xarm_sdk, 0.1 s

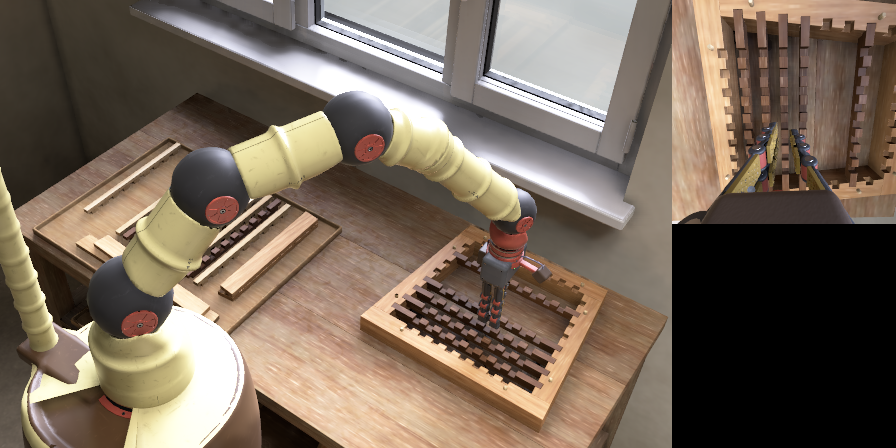R 616 -361 92, 0 0 -100, 100 0 0, 18. Base. Camera -485 -761 1388, 59 43 -68, 58 -81 0
arm.set_servo_cartesian([616.5, -360.8, 92.4, 179.9, -0.2, 90.0])
arm.set_gripper_position(118)
base.move(0.0, 0.0, 0.0)

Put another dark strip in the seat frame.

arm.set_servo_cartesian([612.7, -320.2, 107.7, 179.9, -0.2, 96.0])
base.move(0.0, -0.2, 0.0)
